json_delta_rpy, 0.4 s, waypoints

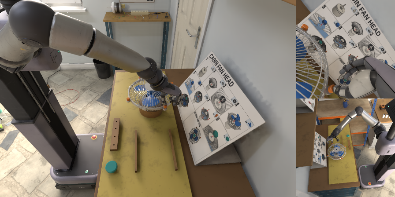R 601 -204 165, 0 0 -100, 100 3 0, 24, tips 13 21 104, 20 58 105, 5 57 105, -8 34 55. Base. Camera 484 -657 630, 4 72 -69, 100 -5 1

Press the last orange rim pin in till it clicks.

{"arm": {"position": {"x": -0.3, "y": 0.2, "z": -10.3}, "thumb": {"thumb_x": 0.1, "thumb_y": -0.8, "thumb_z": 0.0}, "index": {"index_x": 0.0, "index_y": 0.1, "index_z": 0.0}, "middle": {"middle_x": 0.0, "middle_y": 0.1, "middle_z": 0.0}, "ring": {"ring_x": 0.0, "ring_y": 0.0, "ring_z": 0.1}}}
